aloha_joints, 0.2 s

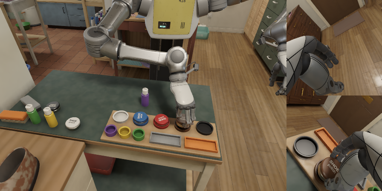R joints 71 34 -77 103 38 -72 78, 683 10 856, 2 0 -100, 97 22 3, 49, tips 13 18 134, 26 83 135, 7 83 135, -11 46 60. L joints 98 96 -122 131 41 -43 85, 565 402 922, 0 0 -100, -100 -9 0, 42, tips 14 -21 135, 25 -80 135, 7 -80 135, -12 -81 131. Torso joints 649. Base. Camera 1193 -137 1376, -78 -2 -63, -2 100 0
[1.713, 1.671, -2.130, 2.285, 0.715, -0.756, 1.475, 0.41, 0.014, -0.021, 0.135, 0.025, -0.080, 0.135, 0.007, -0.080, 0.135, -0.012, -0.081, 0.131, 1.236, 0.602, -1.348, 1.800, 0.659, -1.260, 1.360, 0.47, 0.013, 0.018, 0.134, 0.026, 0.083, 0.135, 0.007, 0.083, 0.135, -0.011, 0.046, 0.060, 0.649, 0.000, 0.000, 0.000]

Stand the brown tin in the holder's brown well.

[1.713, 1.671, -2.130, 2.285, 0.715, -0.756, 1.475, 0.41, 0.013, -0.021, 0.134, 0.025, -0.080, 0.135, 0.007, -0.080, 0.135, -0.012, -0.081, 0.131, 1.230, 0.598, -1.351, 1.792, 0.653, -1.253, 1.358, 0.32, 0.013, 0.036, 0.131, 0.025, 0.076, 0.134, 0.007, 0.073, 0.132, -0.011, 0.046, 0.060, 0.649, 0.000, 0.000, 0.000]
